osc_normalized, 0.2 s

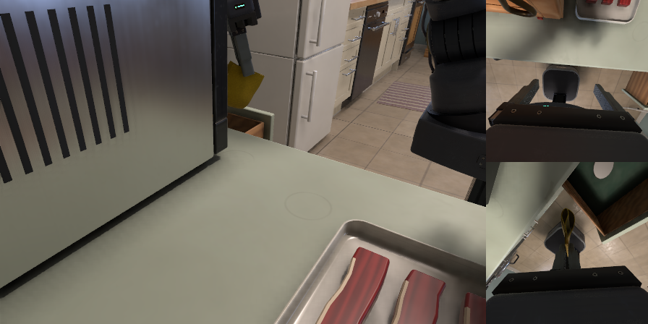R 364 -510 961, -11 24 -96, -64 -76 -12, 5. L 444 -45 1054, 0 0 -100, 0 -100 0, 110. Camera 902 -153 1130, -72 -48 -49, -57 82 2

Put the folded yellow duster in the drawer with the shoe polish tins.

[-0.071, -0.266, -0.028, -0.139, 0.091, 0.164, 0.89, 0.000, 0.000, 0.000, 0.000, 0.000, 0.000, -1.00]
